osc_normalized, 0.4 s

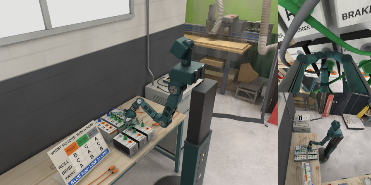R 454 111 111, -6 27 -96, -73 -67 -14, 10, tips 0 -12 152, 12 7 153, -11 7 152. Base. Camera -559 1183 1252, 56 -67 -48, -78 -63 -2

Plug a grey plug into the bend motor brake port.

[-0.004, -0.003, -0.005, 0.000, 0.000, 0.000, 1.00, 0.000, 0.000, 0.000, 0.000, 0.000, 0.000, 0.000, 0.000, 0.000, 0.000, 0.000, 0.000]
